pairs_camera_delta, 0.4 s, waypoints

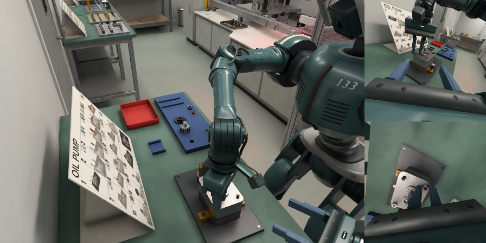R 93 198 633, 2 82 57, -51 50 -70, 19. L 231 210 554, -74 -25 62, 66 -44 61, 75. Base. Camera 631, -2 -82 -57

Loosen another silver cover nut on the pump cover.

R: position x=+0 y=+0 z=+0 rotation rx=+0.5 ry=+25.7 rz=+18.1 grip=-13 | L: position x=+0 y=+0 z=+0 | base forward=+0 left=+0 turn_left=+0.0
